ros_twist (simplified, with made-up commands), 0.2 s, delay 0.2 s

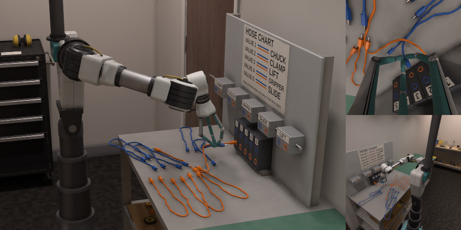R 590 -117 76, 27 -6 -96, 92 30 24, 3, tips 0 -5 198, 11 6 197, -6 2 198. Base. Camera -233 -2191 1025, 28 90 -34, 96 -29 1

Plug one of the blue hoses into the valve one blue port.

twist: {linear: {x: 0.078, y: 0.101, z: 0.073}, angular: {x: 0.01, y: 0.04, z: 0.13}}
gripper: {position: 0.000}
thumb: {thumb_x: 0.000, thumb_y: 0.000, thumb_z: 0.000}
index: {index_x: 0.000, index_y: 0.000, index_z: 0.000}
middle: {middle_x: 0.000, middle_y: 0.000, middle_z: 0.000}
cmd_vel: {linear: {x: 0.000, y: 0.000}, angular: {z: 0.00}}
